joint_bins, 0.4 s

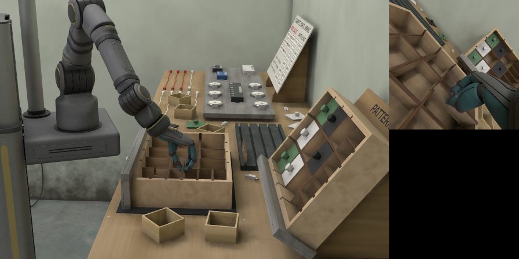R joints 81 29 7 105 58 34 -102, 278 -426 75, 6 -5 -100, 93 -35 7, 0, tips 13 33 104, 17 44 105, 4 45 105. Torso joints 530. Base. Camera -85 -1601 593, 30 90 -32, 95 -31 1

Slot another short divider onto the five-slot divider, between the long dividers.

129 129 128 128 129 127 126 0 128 128 128 128 128 128 128 128 128 128 128 128 128
